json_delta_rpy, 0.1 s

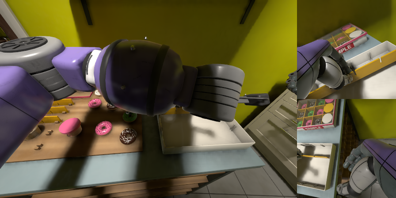R 411 -440 181, -41 68 -61, 81 -3 -59, 39, tips 15 20 124, 21 74 125, 4 74 125, -12 75 122. L 463 -172 64, 15 -23 -96, -99 6 -16, 0, tips 16 -43 122, 21 -56 124, 5 -56 124, -12 -55 121. Base. Camera 221 -6 322, 76 -5 -65, -7 -100 0

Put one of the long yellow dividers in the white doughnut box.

{"left": {"position": {"x": 0.2, "y": 0.0, "z": -1.3}}}
